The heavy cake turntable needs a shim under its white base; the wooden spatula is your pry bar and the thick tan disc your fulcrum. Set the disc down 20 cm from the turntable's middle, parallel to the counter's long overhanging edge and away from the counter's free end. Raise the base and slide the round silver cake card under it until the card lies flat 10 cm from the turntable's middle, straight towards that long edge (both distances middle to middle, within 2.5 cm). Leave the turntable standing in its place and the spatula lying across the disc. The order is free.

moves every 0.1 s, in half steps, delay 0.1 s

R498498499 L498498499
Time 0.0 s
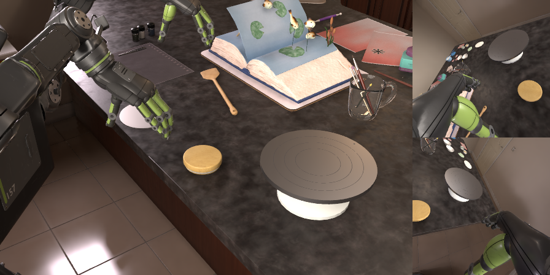C535 R464636456500600500598500481096t515488623i521606624m504606625r487607622l472604602e422590386 L484628541501600500402501518096t515512623i521394624m504394625r487393622l472396602e407617585

R498496499
R499492498e501494502 Le501500504
R499486498e501486502 Le502500506
R499480496e501480502 L499500496e502498508
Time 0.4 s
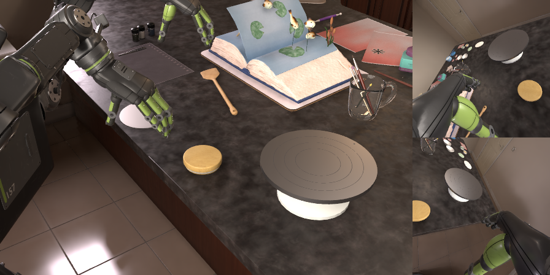C535 R464635457500600500598500481096t515488623i521606624m504606625r487607622l472604602e422590386 L483628541500600500402500518096t515512623i521394624m504394625r487393622l472396602e407617585

R497476497e501476502 Le503498510
R498470499e501470502 Le503498512
R499466498e501466502 L498498499e503498512
R499462498e501462502 Le505498511
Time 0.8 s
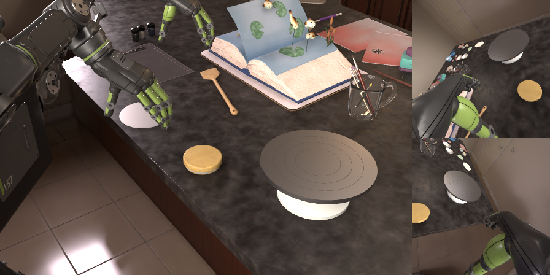C535 R464629456500600500598500481096t515488623i521606624m504606625r487607622l472604602e422585386 L484628541501600500402501518096t515512623i521394624m504394625r487393622l472396602e408616587

R498460499e501460502 Le508500512
R498458499e501460502 Le507502510
R497456497e501460502 Le507504510
R497458497e501460502 Le509506508
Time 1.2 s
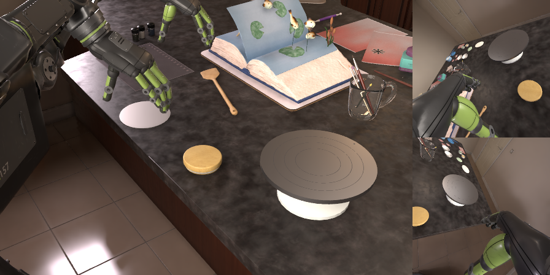C535 R465620456500600500598500481096t515488623i521606624m504606625r487607622l472604602e422576386 L484628541501600500402501518096t515512623i521394624m504394625r487393622l472396602e409615589

R498460499e501460502 L498498499e510508507
R498462499e503460503 Le510512505
R498464499e502464501 Le511512503
R497470497e501470502 Le511512501
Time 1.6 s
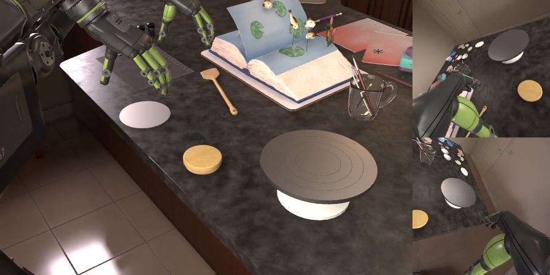C535 R465611457500600500598500481096t515488623i521606624m504606625r487607622l472604602e422567386 L484628541501600500402501518096t515512623i521394624m504394625r487393622l472396602e411617591

R497476497e501476502 Le508512500
R497480497e501482502 L495494497e506510500
R498484499e501488504 Le504506499
Re501494504
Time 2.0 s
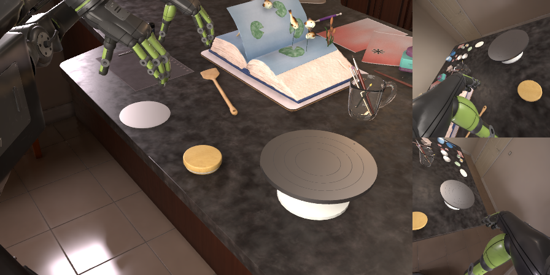C535 R465607456500600500598500481096t515488623i521606624m504606625r487607622l472604602e422561386 L484628541501600500402501518096t515512623i521394624m504394625r487393622l472396602e413619591

R496496499
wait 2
R497496497
Lt500501499i500498499
Lt500508497i500491496m500495498r500498499
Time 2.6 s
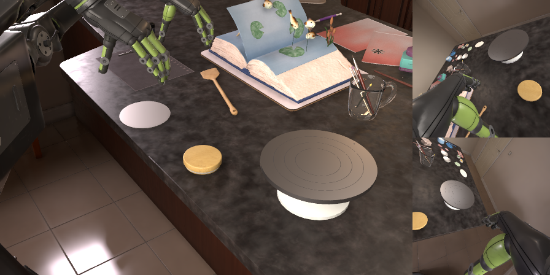C535 R465606456500600500598500481096t515488623i521606624m504606625r487607622l472604602e422561386 L484628541501600500402501518096t515512623i521394624m504394625r487393622l472396602e413619591

Lt499515492i500484491m500490494r500492495l499495497
Lt501520487i500478485m500481487r500485490l499489492
Lt502517486m500481486r500483488l498482484
Lt500510490i500490489l499486487
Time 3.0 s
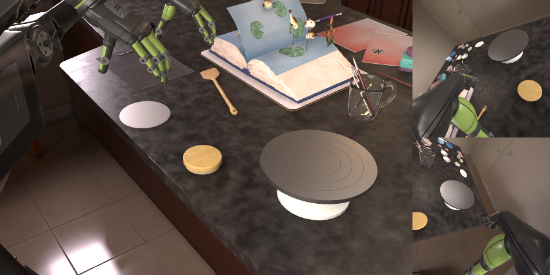C535 R465606456500600500598500481096t515488623i521606624m504606625r487607622l472604602e422561386 L484628541500600500402500518096t515526616i521381618m504384619r487386617l471391599e413619591

Li500495494m500493494r500492494
Lt499501498r500494495l499496495
hold
L499500498
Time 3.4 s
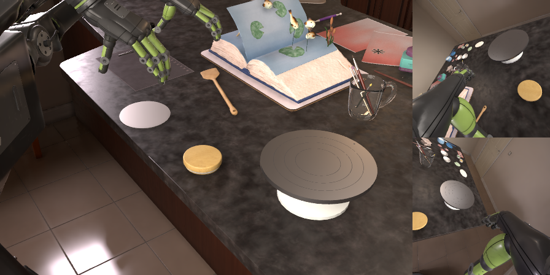C535 R465606456500600500598500481096t515488623i521606624m504606625r487607622l472604602e422561386 L484628541500600500402500518096t515536606i521371607m504370608r487372607l470377586e413619591

L502506499500498500500
L506518498499496502500
L510532499499494502500l500498498e508524498
L516546497499490502500e512536497
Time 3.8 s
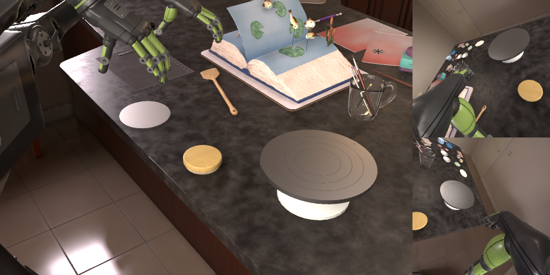C535 R465606456500600500598500481096t515488623i521606624m504606625r487607622l472604602e422561386 L485632541499600499401499516096t515536606i521370607m504369608r487369605l470377585e414621591

L518558491499490504500e513540496
L521568486499490504500e520542490
L522574477499490502500e523550487
L521578465499492502500e527552484
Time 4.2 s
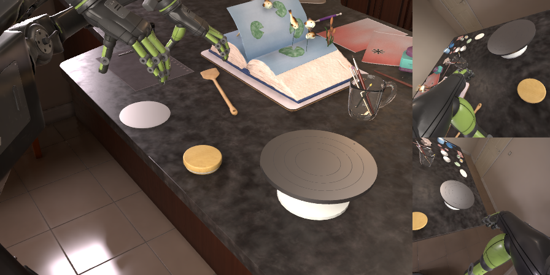C535 R465606456500600500598500481096t515488623i521606624m504606625r487607622l472604602e422560386 L490646539496600498400496509096t515536606i521370607m504369608r487369605l469375583e418631589

L516580456501496502500e528548481
L514578448e527544480
L512574440502500499500e531542476
L508566435501502498500e532538474
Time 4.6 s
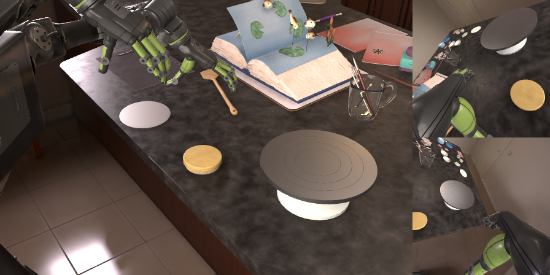C535 R465606456500600500598500481096t515488623i521606624m504606625r487607622l472604602e422561386 L494662531495600498400495506096t515536606i521370607m504369608r487369605l469375583e422639586

L503558432501504496500e530532475
L499550434501506496500e528530475
L497540440501506496500e526524476
L495530447501506496500e521518479
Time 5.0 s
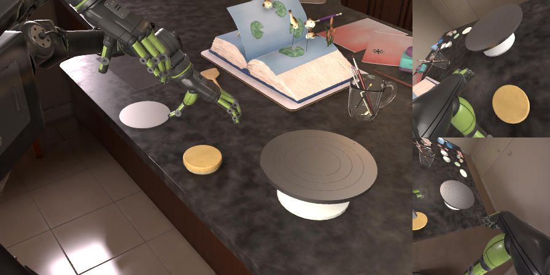C535 R465606456500600500598500481096t515488623i521606624m504606625r487607622l472604602e422561386 L495676516497600499400497509096t515536606i521370607m504369608r487369605l469375583e430647580

L494522458501506496500e516514483
L495514470501504496500e511508488
L495506483
hold
